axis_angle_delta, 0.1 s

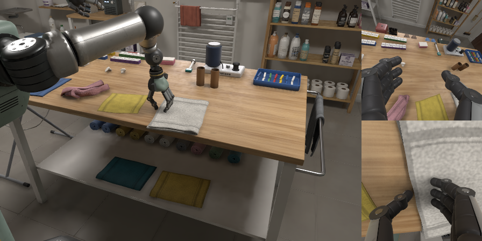R 620 -309 863, 1 -10 -99, 9 -99 10, 33, tips 0 -26 145, 23 25 146, 0 24 147, -23 25 147. L 737 77 1246, 81 -20 -55, -10 -97 20, 76, tips 0 48 145, 23 -46 147, 0 -46 147, -23 -46 147. Camera -398 -818 1466, 80 32 -51, 37 -93 -1

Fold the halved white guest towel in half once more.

right position: 0.0 -0.3 0.1; rotation: 0.99 0.12 0.00 3.7; gripper: 2.4; thumb: 0.0 0.5 0.0; index: 0.0 -0.5 0.0; middle: 0.0 -0.5 0.0; ring: 0.0 -0.5 0.0
left position: 0.0 0.0 0.0; gripper: 7.6; thumb: 0.0 0.0 0.0; index: 0.0 0.1 0.0; middle: 0.0 0.0 0.0; ring: 0.0 0.0 0.0
